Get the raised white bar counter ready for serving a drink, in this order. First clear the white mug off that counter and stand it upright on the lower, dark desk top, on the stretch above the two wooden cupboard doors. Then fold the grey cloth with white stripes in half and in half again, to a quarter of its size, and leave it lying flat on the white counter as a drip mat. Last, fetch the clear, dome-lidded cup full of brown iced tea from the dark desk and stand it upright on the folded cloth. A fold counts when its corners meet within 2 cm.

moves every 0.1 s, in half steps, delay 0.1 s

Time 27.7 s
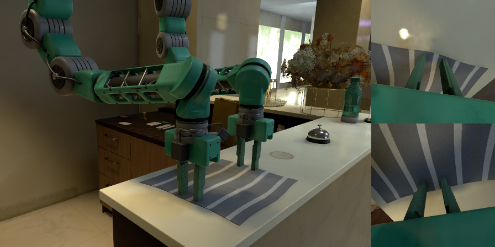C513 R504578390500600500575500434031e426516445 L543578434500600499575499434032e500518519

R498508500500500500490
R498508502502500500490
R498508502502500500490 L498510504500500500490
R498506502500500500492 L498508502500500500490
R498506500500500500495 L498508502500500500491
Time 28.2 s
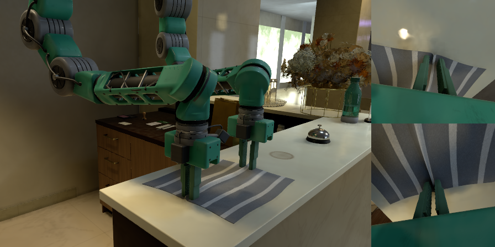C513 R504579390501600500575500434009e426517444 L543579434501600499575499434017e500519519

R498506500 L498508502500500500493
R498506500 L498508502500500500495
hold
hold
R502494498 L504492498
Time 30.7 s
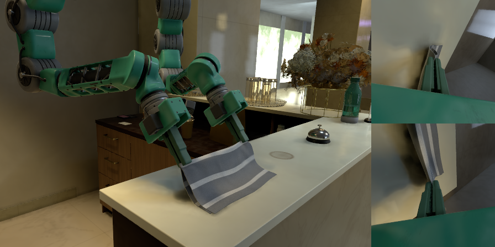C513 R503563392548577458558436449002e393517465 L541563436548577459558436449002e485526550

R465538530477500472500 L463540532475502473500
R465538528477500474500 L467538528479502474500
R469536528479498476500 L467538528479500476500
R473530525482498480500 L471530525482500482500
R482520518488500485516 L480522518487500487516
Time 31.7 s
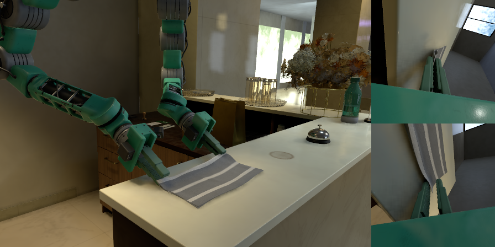C513 R492572401566550443537413467018e368509471 L531572445565550442538413468007e485525575

R483482512500500500540 L485482512500500500540
R472474519502500502540 L472472521500500500540
R468466518505500506540 L468464522504500500540
R474470503509502513540 L475470513513506505534
R486480483517502522540 L488480497521510508500
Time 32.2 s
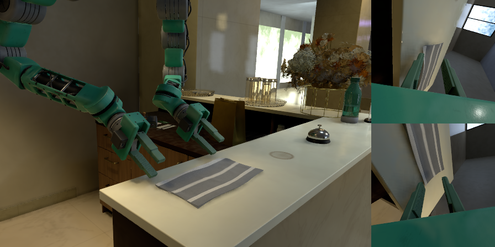C513 R487566404564553444539415465044e363503472 L526566449564551443538414466045e487523579

R501486470523500528540 L501486488527514511500
R504486465527498529540 L502486480532516513500
R502488464527498529537 L504486477534518514500
R500488464526498531500 L502486478532518515500
R498488462526500531500 L502484480532516515500
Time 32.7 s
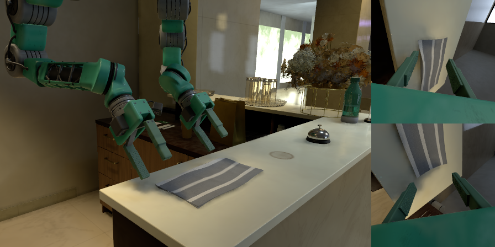C513 R486563397549576458557435450089e376508480 L525562445551570451540430441065e484523572

R496486462528500531500 L502486480534516514500
R494486460529498527500 L502486478534518514500
R491484459533496523500 L500488478534518514500
R489484455536496516500 L500488478529520511500
R489482453540496512500 L499488476527524509500
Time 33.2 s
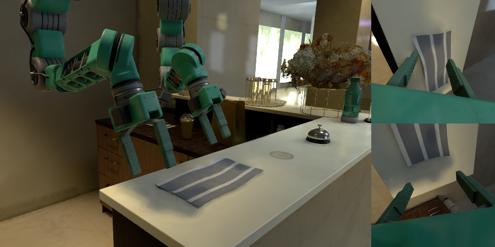C513 R485560388532592477569460439104e399517470 L525559441537586465537452421065e485524554

R487482453541496510500 L499488474523528504500
R487480453539494510500 L499488472516532500500
R485480457537494510500 L499490472514536498500
R488482461535494508500 L499494472514536498500
R491486469527496507500 L498492468514536498500
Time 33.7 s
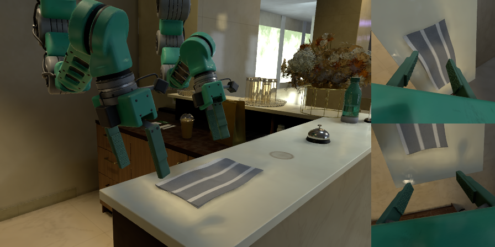C513 R482555376524596510574488434104e419516449 L525557434527592473516468407065e488522541

R494490479517498504500 L497494468514536498500
R495496492508500503500 L497494470514536498500
R498500498 L497496470514538498500
L497494470514536498500
Re507542489 L497496470514536498500
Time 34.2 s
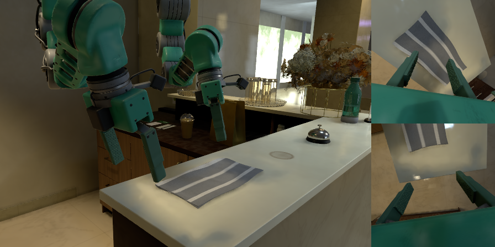C513 R480552372521595524575500434104e424512438 L524555426521595477485480403065e490519530

L497494468512536499500
L497494468512536499500
R500500500 L499494470514536498500
L499494470514536498500
Re507542487 L497496472512534501500
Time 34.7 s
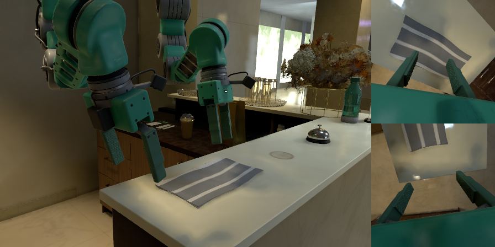C513 R480553372521595524575500434104e424512439 L524554418515597484452493413065e493514519

L497496474512530499500
L498496480508524499500
L498496486506516499500
L499500494502508500500
L500500498
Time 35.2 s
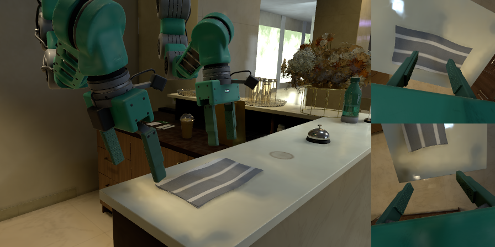C513 R480553372521595524575500434104e424512438 L523553413513599489435500424065e495510511

L500500500
L502498500500500500500
hold
L500500500
L498506500500500502500
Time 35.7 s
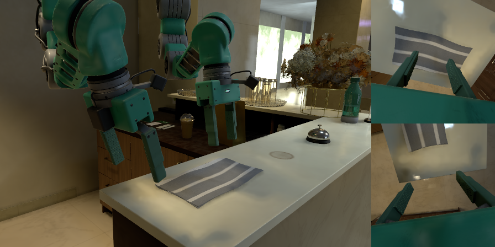C513 R480553372521595524575500434104e424512438 L523553413513599489434500425065e495510510

L496516500505500506500
L496534502509500509500
L492556503514500517500
L490574505516500518500
L492576505512500515500
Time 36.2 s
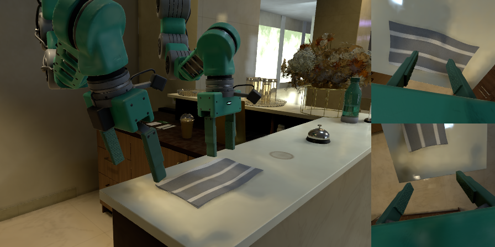C513 R480553372521595524575500434104e424512438 L522559413507600494434500425065e496509508

L496566502505502508500
L498554502
L498536500500500500500
hold
hold
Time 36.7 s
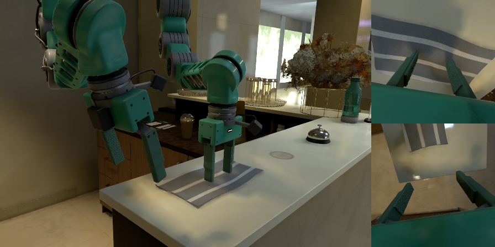C513 R480553372521595524575500434104e424512439 L521575414500600500434500425065e497511505

hold
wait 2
L500504500
L500508500
L500510500
L500510500
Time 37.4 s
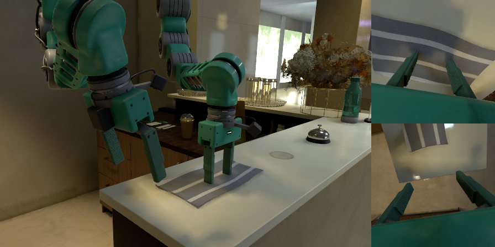C513 R480553372521595524575500434104e424512438 L521576414500600500434500425065e497511505

L500510500
L500512500
hold
L500512504500500500490
L498514504
L498516504500500500490
hold
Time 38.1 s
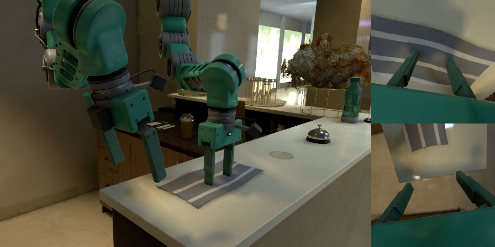C513 R480553372521595524575500434104e424512438 L521576413500600500434500425065e497511505

hold
L499516506502500502490
L499514506502500502490
L498514504500500502490
L498514504500500500490
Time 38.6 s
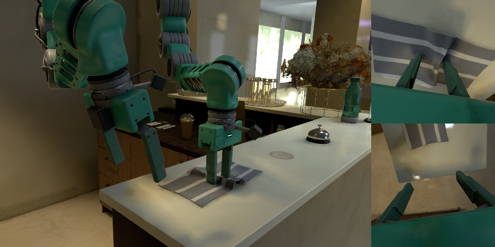C513 R480553371521595524575500434104e424512438 L521577413500600500434500425046e497511505

L498514504500500500490
L496514504502500500490
L498514504502500500490
L498514504500500500490
L499512506500500502490
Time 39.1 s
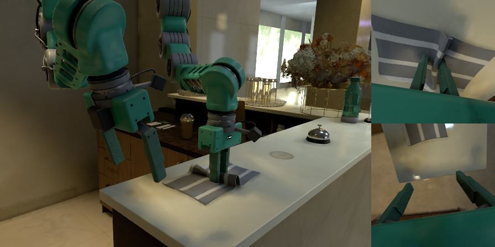C513 R480553372521595524575500434104e424512438 L521578413500600500434500425021e497511505

L499510506500500502492
L498510504502500500494
hold
hold
hold
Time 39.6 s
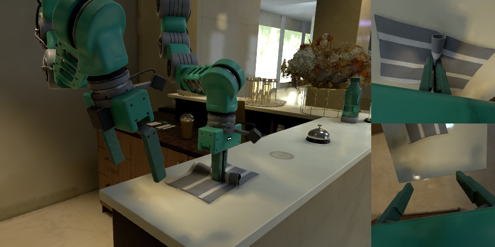C513 R480553372521595524575500434104e424512438 L521579413500600500434500425004e497512505

hold
L500490502500498500500
L500478504500496500500
L500450502500494500500
L500426502500490500500
L500406498500488500500
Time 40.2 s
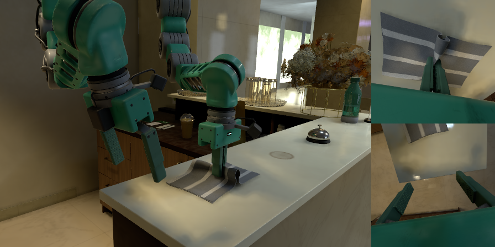C513 R480553372521595524575500434104e424512438 L521576414500600500435500424004e497511505

L500406500502486502500
L504404500502486502500
L512408499500484500500
L520434500500476500500
L526464501502468500500
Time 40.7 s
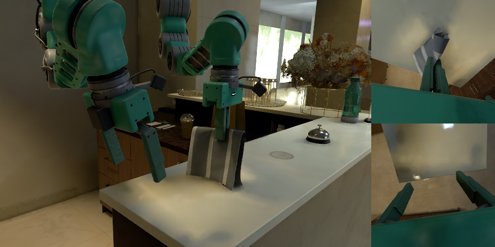C513 R480553372521595524575500434104e424512438 L522551414500600499445500416004e498505504

L534488500502462500500
L540496500502462500500
L544500499500460500500
L544500499500460500500
L544500501500460500500
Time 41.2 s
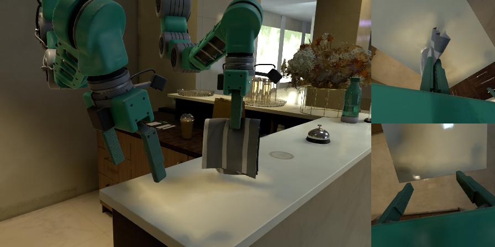C513 R480553372521595524575500434104e424512438 L530547414500600501470500405004e502503501

L544500501500460500500
L544502501500460500500
L544500499500460498500
L544500499500462498500
L544500499500460500500
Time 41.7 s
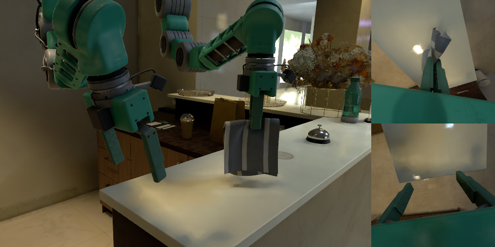C513 R480553372521595524575500434104e424512439 L541547414500600500505500400004e506502499

L544500501500460500500
L544500499500460500500
L542500497500462500500
L541500491500462500500
L541500485500460498500
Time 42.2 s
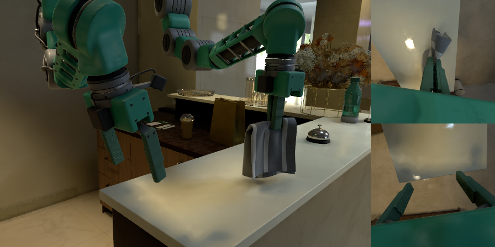C513 R480553372521595524575500434104e424512439 L552547413500600501538501408004e512500496

L540500480500460498500
L534500478500460500500
L526504479498462498500
L513510489491472491500
L496516502484484484500
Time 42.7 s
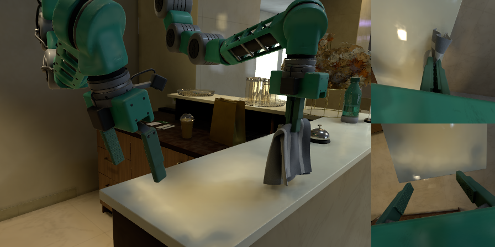C513 R480552372521595524575500434104e424512439 L562547409500600501570500428004e517496491

L476522521477494476500
L465526532475498471500
L458528537472500469500
L458528537474500469500
L456530537475500471500
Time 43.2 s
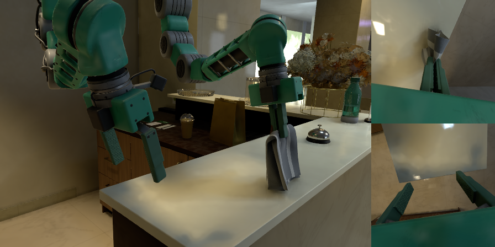C513 R480553372521595524575500434104e424512438 L557553413520596482572473436004e505514508

L456534539475500471500
L456538541473500471500
L456540541473500471500
L454542539474500469500
L454542539474500469500
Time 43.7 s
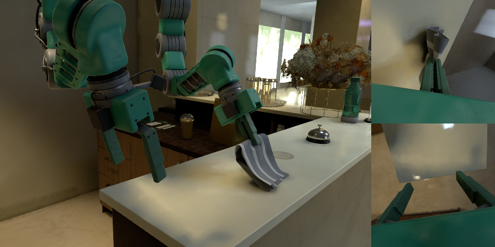C513 R480553372521595524575500434104e424512438 L547560422541584464563445445004e490528536

L456538537475500473500
L462532534477500476500
L463530532479502478500
L463530532481502478500
L469526528486500481500
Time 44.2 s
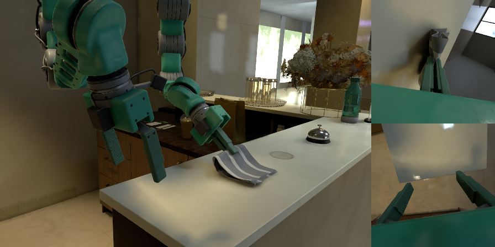C513 R480553372521595524575500434104e424512438 L535569432559561447546421460004e485529559

L478516519489500487500
L489506507493500493500
hold
L500500500
hold
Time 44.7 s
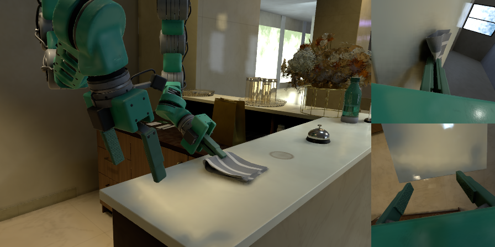C513 R480553372521595524575500434104e424512438 L530573437565550442537413467004e486529567

hold
hold
L500496500500500500514
L502492500
L502488498
L500488500
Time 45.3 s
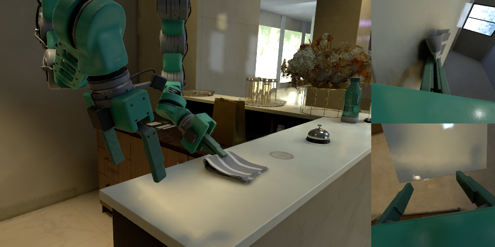C513 R480553372521595524575500434104e424512438 L530572437565550443537413467004e486529567

L492486505
L485482514500500500540
L474472519500500502537
L466464520502500504500
L471470507509500511500
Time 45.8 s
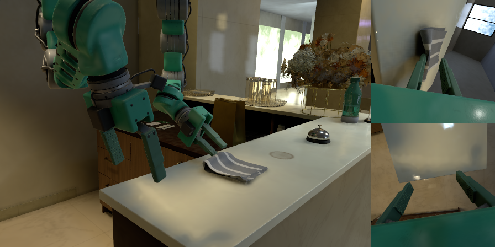C513 R480553372521595524575500434104e424512438 L528568439565550443538414467030e486528569

L481480488518498520500
L489486471523500526500
L490484463525500529500
L490486465527500529500
L488484463525500529500
